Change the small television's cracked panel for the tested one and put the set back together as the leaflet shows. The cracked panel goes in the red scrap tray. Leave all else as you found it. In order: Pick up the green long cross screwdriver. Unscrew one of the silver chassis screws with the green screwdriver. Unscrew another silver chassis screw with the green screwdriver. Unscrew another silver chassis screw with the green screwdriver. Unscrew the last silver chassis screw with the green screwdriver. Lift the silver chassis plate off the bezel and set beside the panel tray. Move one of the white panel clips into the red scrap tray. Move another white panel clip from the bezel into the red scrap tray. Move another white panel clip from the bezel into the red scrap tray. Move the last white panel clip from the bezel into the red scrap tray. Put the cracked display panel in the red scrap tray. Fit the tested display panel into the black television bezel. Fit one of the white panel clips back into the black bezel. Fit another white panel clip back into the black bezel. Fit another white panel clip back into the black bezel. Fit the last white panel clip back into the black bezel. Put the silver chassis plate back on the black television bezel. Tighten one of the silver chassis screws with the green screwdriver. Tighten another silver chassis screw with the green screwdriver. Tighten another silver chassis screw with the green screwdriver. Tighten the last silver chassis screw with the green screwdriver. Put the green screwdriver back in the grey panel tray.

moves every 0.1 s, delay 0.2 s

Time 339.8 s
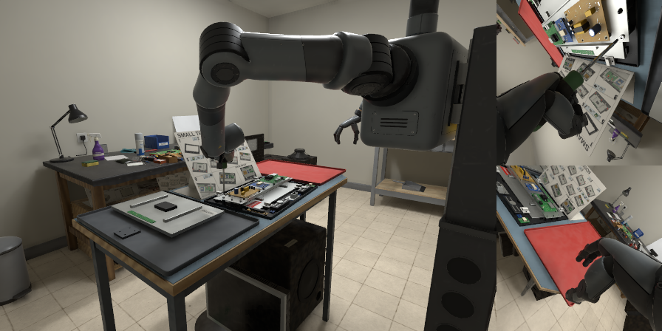C512 R625543594499600499403499522063t516507623i527586625m506586625r484586621e691465522 L462543503423521561436463433000t523465594i525459568m506461566r487464559e487473386

L500499503500507500500r500497499e499481512
L503500504499508500500e499475517
Re501500500 L506500505499512499500e500470524
L508501505500517499500m500498499r500498501
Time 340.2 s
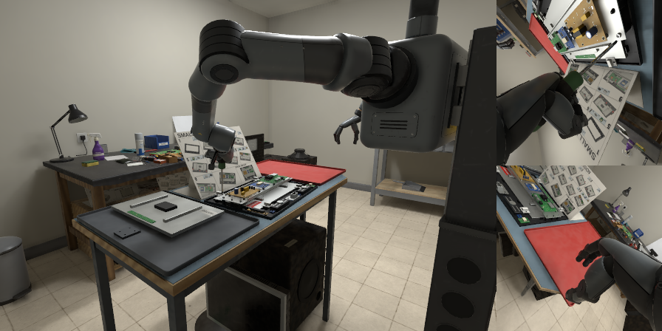C512 R625543594499600499403499523063t516507623i527586625m506586625r484586621e691465522 L462543504431520570429462441000t523465594i525459568m506461566r487464559e487472386

L508501504499519499500m500496498r500497501
L509500503499519500500r500497501
L509500502499518500500r500497500
L509500502499519499500m500498496
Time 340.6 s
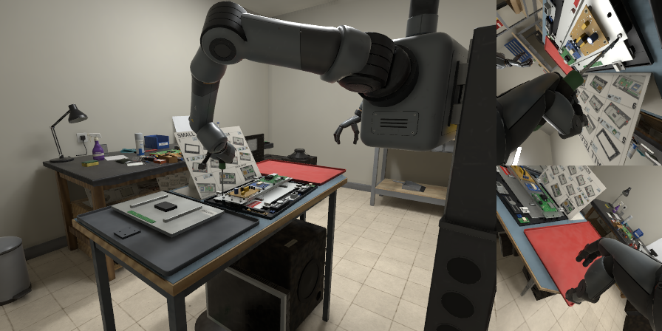C512 R625543594499600499403499523063t516507623i527586625m506586625r484586621e691465522 L466544507451521585416462461000t523465594i525458568m506459566r487462560e487461397

L509499502500519500500m500499494r500500498
L509500502500519500500
L508499501500518500500
L508499500499519500500m500501498r500501499
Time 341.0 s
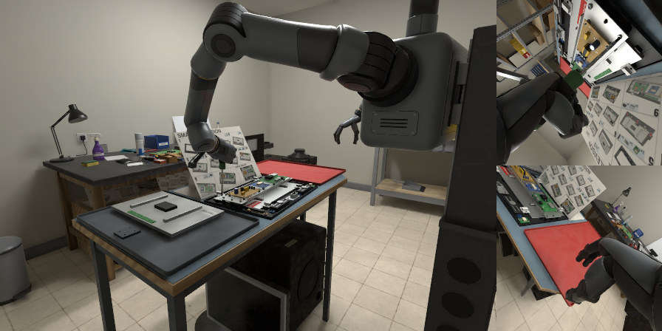C512 R625543594499600499403499523063t516507623i527586625m506586625r484586621e691465522 L471544508477521595409462486000t523465594i525458568m506459566r487461560e488459404

L508499499499519500500m500501497r500501499
L509499499500519500500m500500495r500502499
L509500498500518500500m500500494
L508500498500518500500m500499493r500500498
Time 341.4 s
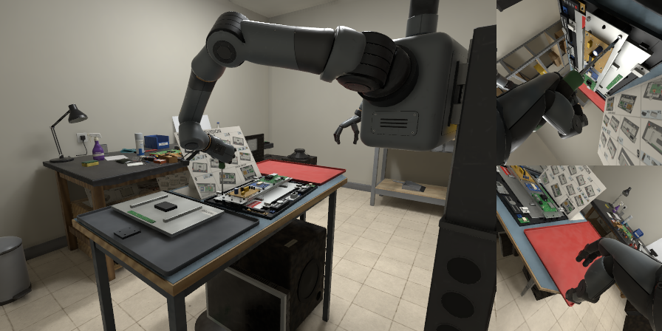C512 R625543594499600499403499523063t516507623i527586625m506586625r484586621e691465522 L475543508505522597408462513000t523465594i525459568m506460566r487463560e489461412

L508500497500519500500r500499499
L508500497500519500500e506511524
L509500497500519500500e507512525
L509500497500519500500
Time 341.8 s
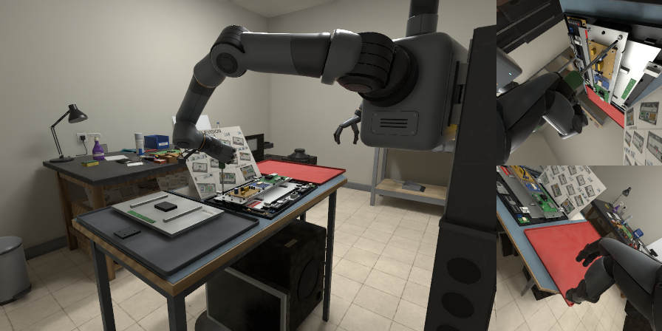C512 R625543594499600499403499523063t516507623i527586625m506586625r484586621e691465522 L480544507533522592416462539000t523465594i525459568m506461566r487464559e490465420

L508502495500518500500
L507501494500517500500
L504500496500512500500
hold
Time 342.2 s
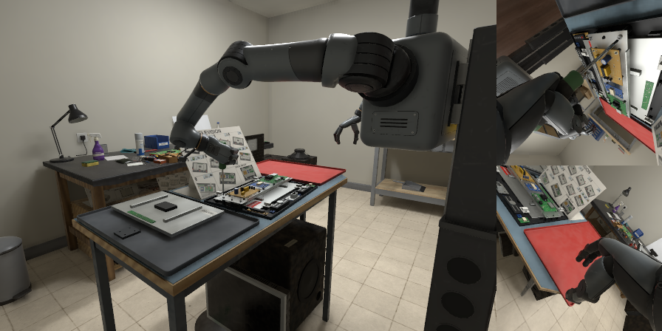C512 R625543594499600499403499523063t516507623i527586625m506586625r484586621e691465522 L485544504557522579430462560000t523465594i525459568m506461566r487463559e493472430

hold
hold
L500501499
L500503499499500500500
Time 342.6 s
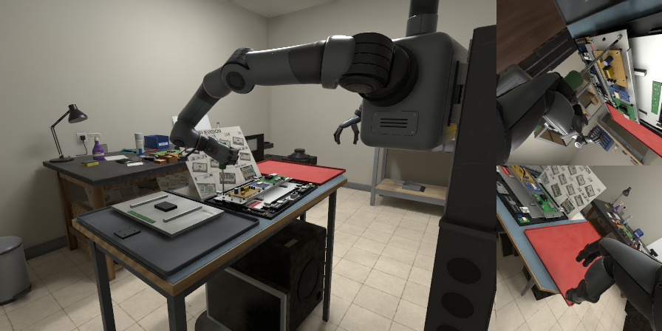C512 R625543594499600499403499523063t516507623i527586625m506586625r484586621e691465522 L486544504563522575435462566000t523465594i525459568m506461566r487463559e495474434

L500503499
L500502499
L500503499
L500503499
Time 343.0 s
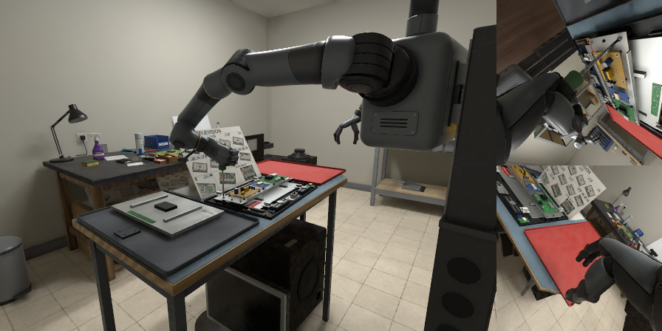C512 R625543594499600499403499523063t516507623i527586625m506586625r484586621e691465522 L486545503563522575434463566000t523465594i525459568m506461566r487463559e495475434

hold
hold
L498502503500492500500
L496503505500483500500
L494502505500480500500m500498498r500498500
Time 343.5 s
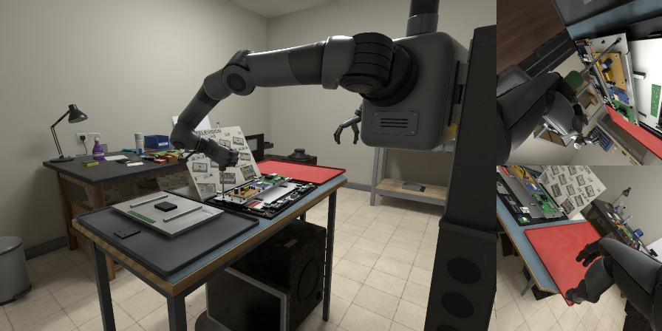C512 R625543594499600499403499523063t516507623i527586625m506586625r484586621e691465522 L486546503563522575435463566000t523465594i525459568m506461566r487463559e495476434

L493502504500481499500m500497498
L492503504500481499500m500496498r500497501
L491503503500480500500
L490503502500480500500m500497496
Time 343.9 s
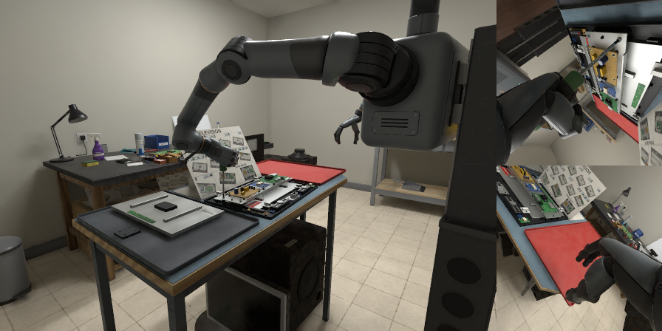C512 R625543594499600499403499523063t516507623i527586625m506586625r484586621e691465522 L483546506541523588420463547000t523465594i525459568m506460566r487463559e492469427

L490503500501481499500m500498495r500498500
L490503500501481499500
L490503500500480500500
R499500500 L489502499500480500500m500501498r500501499
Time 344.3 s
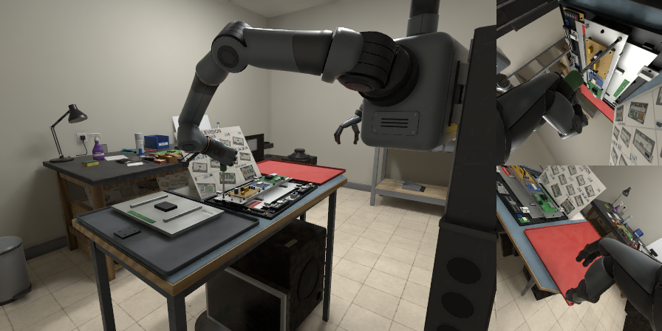C512 R625543594499600499403499523063t516507623i527586625m506586625r484586621e691465522 L478546508514523596410463522000t523465594i525458568m506459566r487462560e490463419

L489502498501481500500m500502496r500502499
L490502498501481500500m500502495r500502499
L490501499501480499500m500501494
L491501499501480499500m500500493r500500499
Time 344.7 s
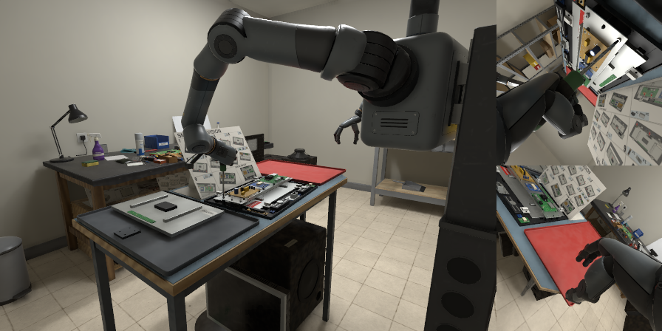C512 R625543594499600499403499523063t516507623i527586625m506586625r484586621e691465522 L473546508485523596407462495000t523465594i525459568m506460566r487463559e489459412

L491501498500481500500m500499493r500498499
L491501497500481500500
L491501497501481500500
L491501496501481500500
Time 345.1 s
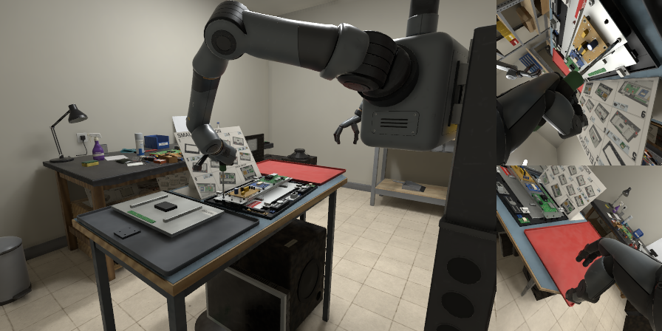C512 R625543594499600499403499522063t516507623i527586625m506586625r484586621e691465522 L468546507458523588413463468000t523465594i525459568m506461566r487464559e488458405

L492501494501481501500
L493501494501483501500
L494501494501487500500e499533474
L495500495501489500500e501520486
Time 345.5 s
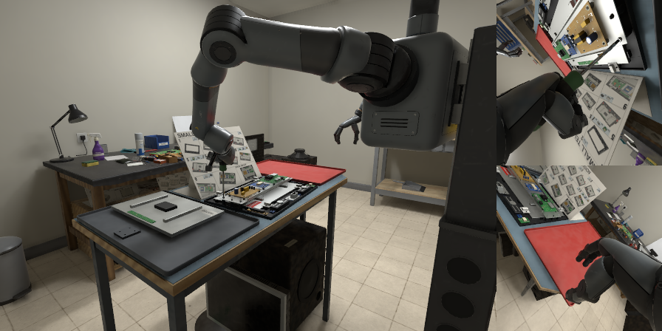C512 R625543594499600499403499523063t516507623i527586625m506586625r484586621e691465522 L464546505435523572426463445000t523465594i525459568m506461566r487463559e487465394

Re500501500 L495500496502487501500
L495500495501484501500
L494501493500482501500
L493501491500480501500m500498499r500499501
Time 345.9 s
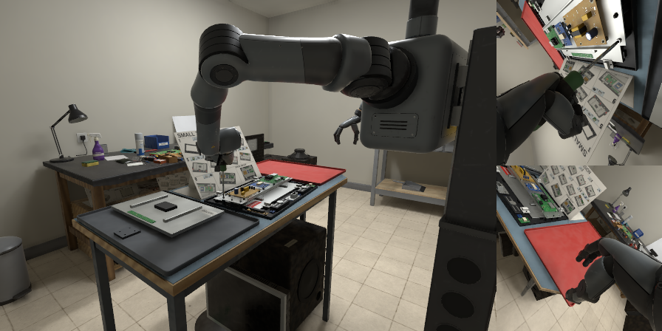C512 R625543594499600499403499523063t516507623i527586625m506586625r484586621e691466522 L461546503422523559437463431000t523465594i525459568m506461566r487463559e487473388

L494501491500480501500m500497498
L494501491500480501500m500496498r500498501
L496502492500480501500
L498502491500480501500m500497496r500498500
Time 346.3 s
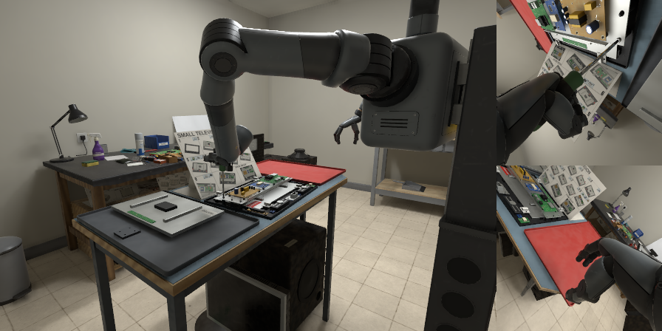C512 R625543594499600499403499523063t516507623i527586625m506586625r484586621e691465522 L458546498409523535459463417000t523465594i525459568m506460566r487463560e486470393

L499502491500480500500m500498495
L499502491500480500500e501503521
L500502491500480501500
L500502491499480501500m500501498r500501500
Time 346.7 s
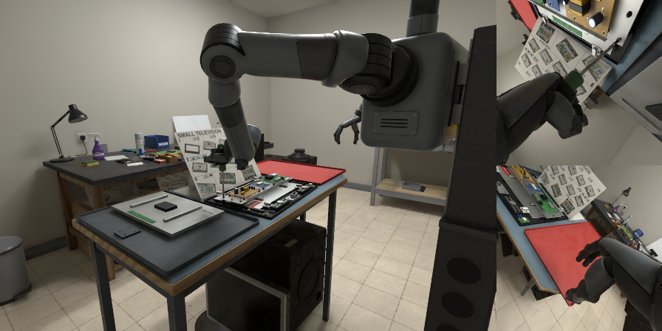C512 R625543594499600499403499523063t516507623i527586625m506586625r484586621e691465522 L456546494403523508484463408000t523465594i525458568m506459566r487462560e486470400

L501502491499480501500m500502496r500501499
L501501490500480501500m500502495r500501499
L501501490500480501500m500501494
L501501492500480501500m500500493
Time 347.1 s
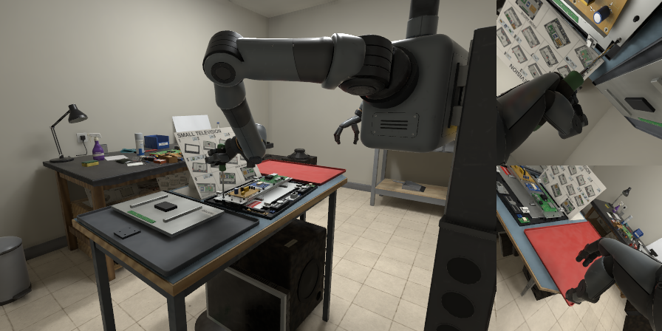C512 R625543594499600499403499523063t516507623i527586625m506586625r484586621e691466522 L456546489405523480511463408000t523465594i525459568m506460566r487463560e486472407

L502501492500479501500r500498499e504507522
L503502492499479501500
L504502492499480501500e506506521
L505502492500481501500e506505519
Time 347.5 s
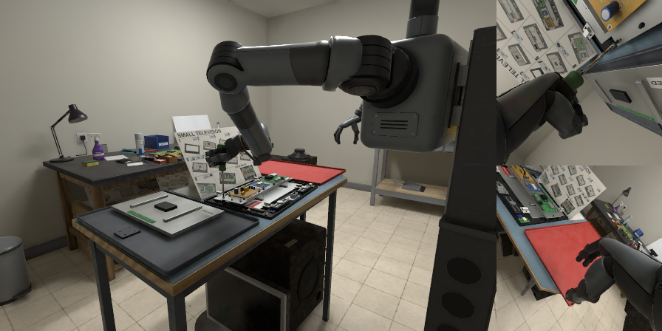C512 R625543594499600499403499523063t516507623i527586625m506586625r484586621e691466522 L458546484415523453537463415000t523465594i525459568m506461566r487464559e487475415

L505502492499480501500m500498499r500498501e507508518
L505503493499480501500m500496498e506511518
Re499498500 L506503494499480501500r500497501
L508502494499481500500
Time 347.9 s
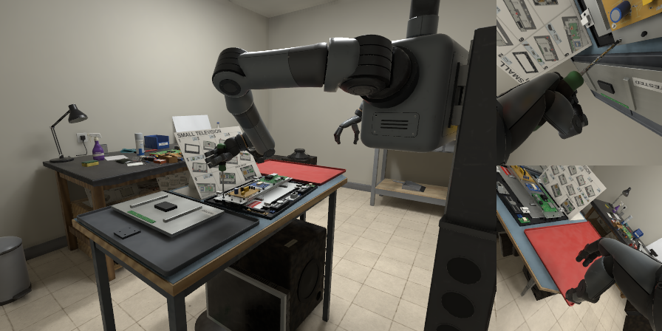C512 R625543594499600499403499523063t516507623i527586625m506586625r484586621e691466522 L460546479432523430560463429000t523465594i525459568m506461566r487463559e490478422

L506502496499485501500m500498496r500497500
L503502499499492501500m500499494r500498500
hold
hold
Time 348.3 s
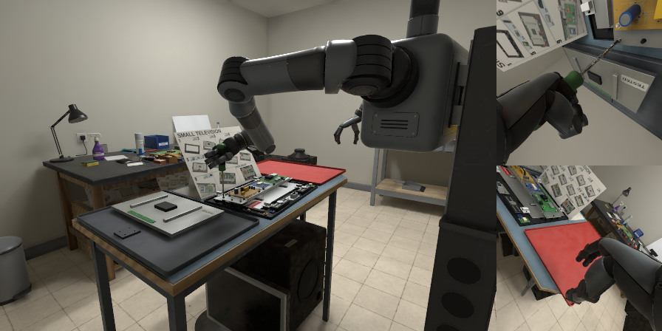C512 R625543594499600499403499522063t516507623i527586625m506586625r484586621e691465522 L464546476453523415577463448000t523465594i525458568m506459566r487462560e492481428

Lm500501497r500501500
L500501501499501500500m500502496r500502499
L499497501499503500500m500502494
L497494502499508501500m500501493
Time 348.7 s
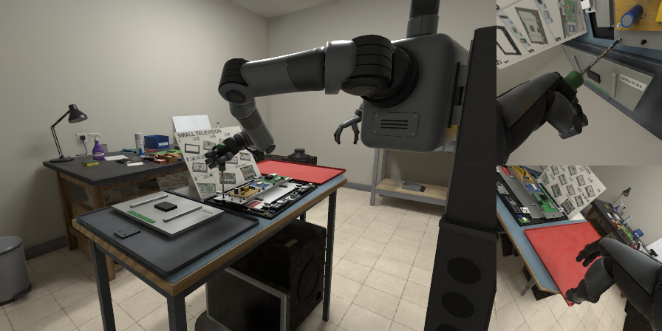C512 R625543594499600499403499522063t516507623i527586625m506586625r484586621e691465522 L464546476455523414578463449000t523465594i525459568m506460566r487463559e492482428

L495493504500514501500m500499493r500499499
L494495505500517500500r500497500
L494497506500518500500
L494499506500519500500
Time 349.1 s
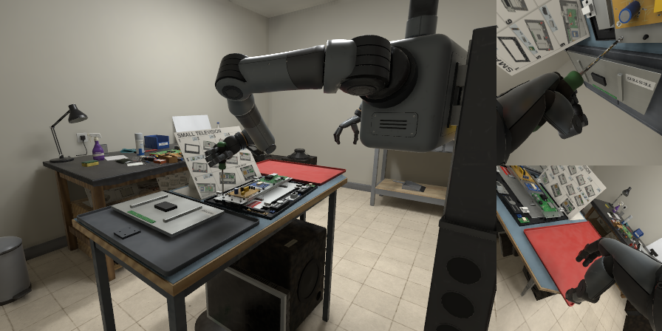C512 R625543595499600499403499523063t516507623i527586625m506586625r484586621e691465522 L462544478442522422569463438000t523465594i525459568m506461566r487464559e491479426

L495500506500519500500
L495500506501519500500m500498498r500499500e496489485
Re500500500 L496500507501519500500m500497498
L497500508500519500500
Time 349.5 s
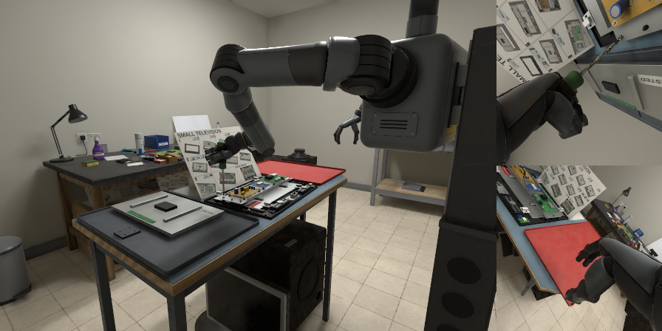C512 R625543594499600499403499523063t516507623i527586625m506586625r484586621e691465522 L459544482422522441549462421000t523465594i525459568m506461566r487463559e489476419

L497500508500519500500m500497497r500499499
L498499509500519500500m500498496
L499500509500519500500m500498495r500500498e498491484
L499500509500519500500
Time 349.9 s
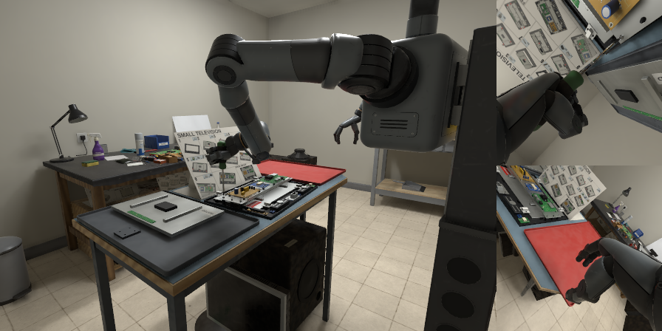C512 R625543594499600499403499522063t516507623i527586625m506586625r484586621e691465522 L457544486409522466524463410000t523465594i525458568m506459566r487462560e487472412

L499500508500519499500
L500500508500519499500m500500498r500500499
L500499507501519499500m500501497r500500501
L500499507501519500500m500501496
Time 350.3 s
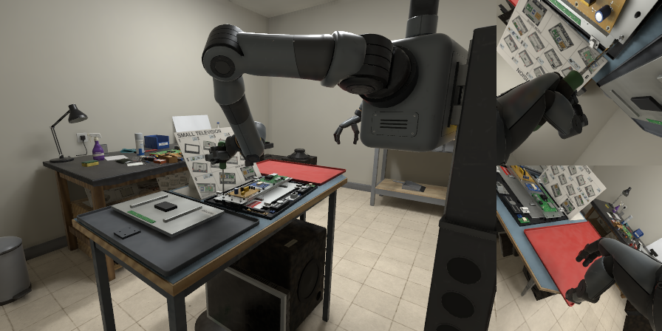C512 R625543594499600499403499522063t516507623i527586625m506586625r484586621e691465522 L456544491403522493498462407000t523465594i525459568m506459566r487462559e486469405

L501500508500519500500m500500494r500499500
L502500508500519499500m500499493e501497485
L502499508500519499500r500499499e501498485
L503499508500519500500e501502485
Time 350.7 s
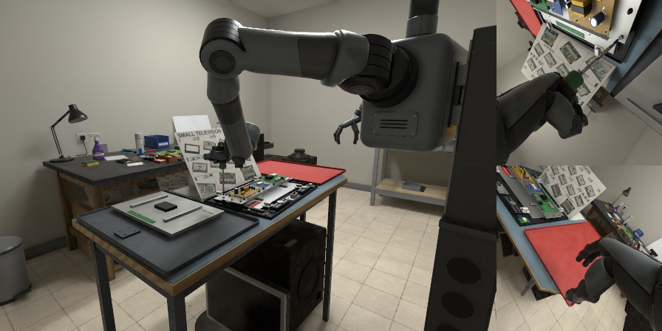C512 R625543594499600499403499522063t516507623i527586625m506586625r484586621e691465522 L457544496405522521472463412000t523465594i525459568m506460566r487463560e486468397

L503499508501519500500e500506485
Re500499500 L504499507501518499500
L504500506500517499500
L505500506500516499500
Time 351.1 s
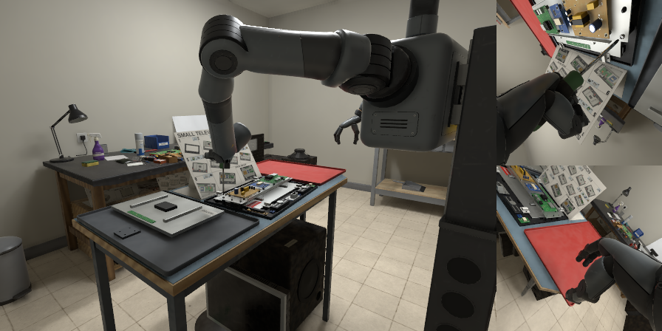C512 R625543594499600499403499522063t516507623i527586625m506586625r484586621e691465522 L459543501415521547448463423000t523465594i525459568m506460566r487463559e486469391

L504498505500513499500
L501500501500508500500
L500499501500507500500
L503498504500508499500e499475516
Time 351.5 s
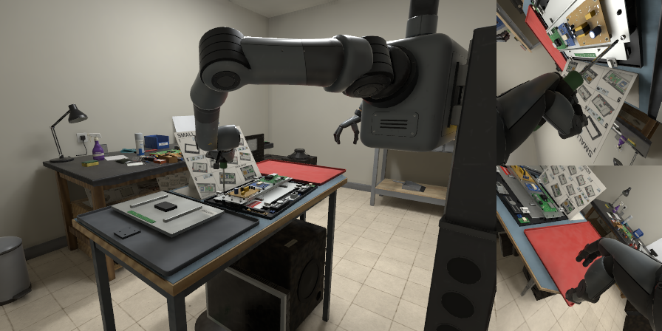C512 R625543594499600499403499523063t516507623i527586625m506586625r484586621e691465522 L462544504427522564433463436000t523465594i525459568m506460566r487463559e487476385

L504498505499510499500
L506500504499514500500
L507499503500517500500
L508500503499518499500
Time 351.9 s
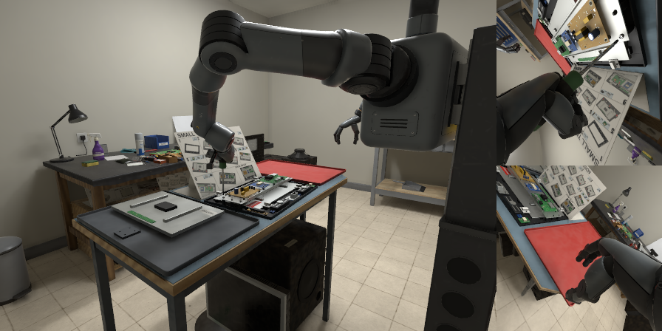C512 R625543594499600499403499523063t516507623i527586625m506586625r484586621e691465522 L463543505436521574424463446000t523465594i525459568m506461566r487463559e487467390

L509499503499519499500
L509499503499519500500
L509500502499519500500
L509500502500519500500
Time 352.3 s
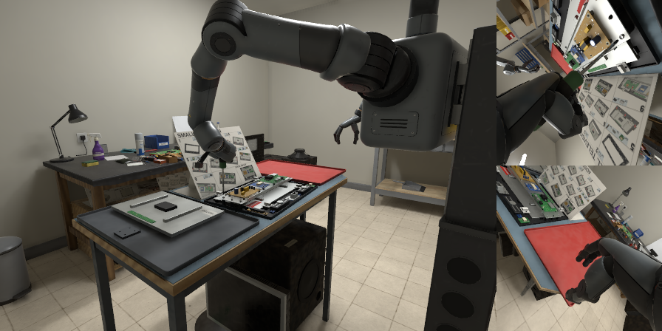C512 R625543594499600499403499523063t516507623i527586625m506586625r484586621e691465522 L468543507460522589412463469000t523465594i525459568m506461566r487463559e488459400

L509501501500518500500
L509501500500518500500
L509500499500519500500
L509500498500519500500
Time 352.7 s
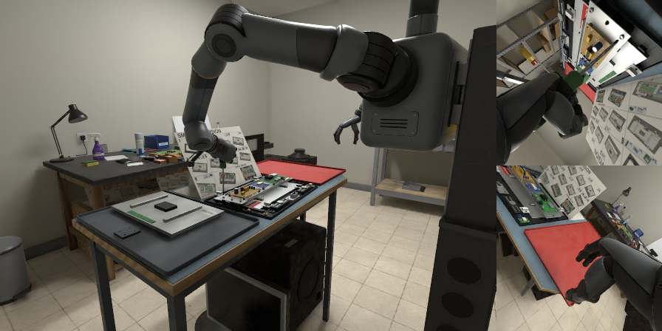C512 R625543594499600499403499523063t516507623i527586625m506586625r484586621e691465522 L473543508486522597407463495000t523465594i525459568m506461566r487463559e488458407

L508500498500519500500
L508500498500519500500
L508500498500518500500
L508500498500518500500
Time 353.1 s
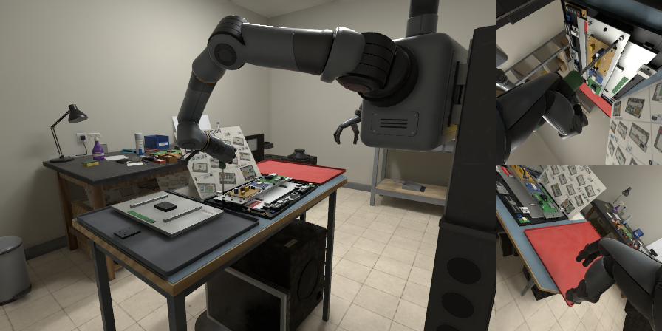C512 R625543594499600499403499523063t516507623i527586625m506586625r484586621e691465522 L478544507515522596410463522000t523465594i525459568m506461566r487463559e489462415

L508500497500519500500e506512524
L508501495500519500500e507513524
L508501495500519500500
L508501495500519500500
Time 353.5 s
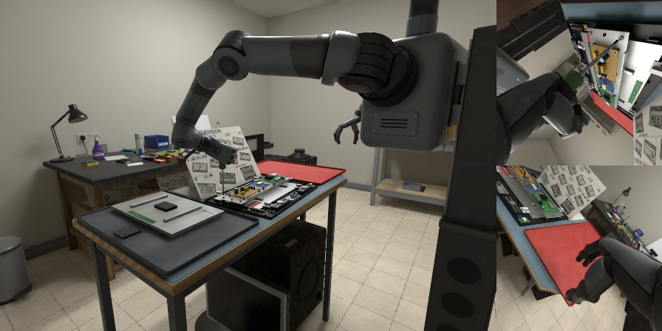C512 R625543594499600499403499523063t516507623i527586625m506586625r484586621e691465522 L482544506542522588420463547000t523465594i525459568m506461566r487463559e491467424

L506500496500515500500
L503499498500508500500
hold
hold
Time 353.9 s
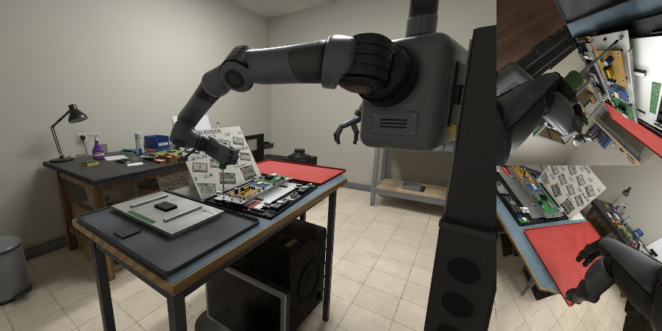C512 R625543594499600499403499523063t516507623i527586625m506586625r484586621e691465522 L486544503562522575434463565000t523465594i525459568m506461566r487462559e494473432

L500500499
hold
hold
L500501500
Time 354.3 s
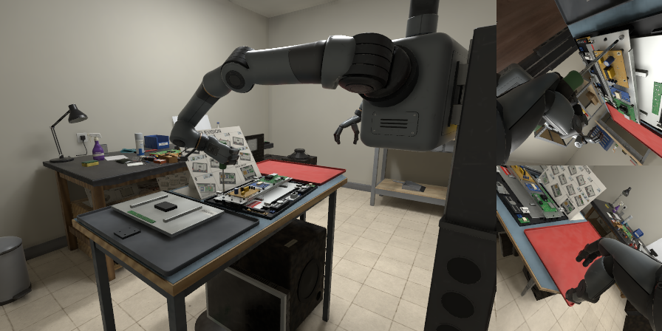C512 R625543594499600499403499523063t516507623i527586625m506586625r484586621e691465522 L486544503562522575434463566000t523465594i525459568m506461566r487462559e494474433

L499502499
L499503499
L499503500
L499503500
